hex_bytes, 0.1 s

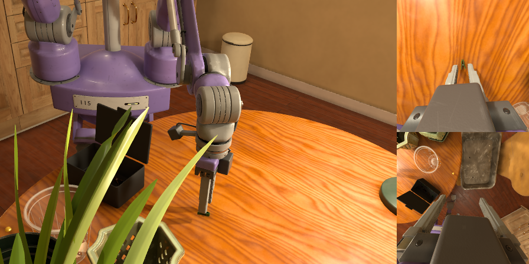R -395 240 553, 0 100 0, -99 0 -13, 80. L 64 565 618, 0 100 0, -33 0 -94, 23. Camera 600, 5 53 85, 100 -9 0

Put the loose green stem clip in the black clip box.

8008008008008008000007F8804840800800800B6D
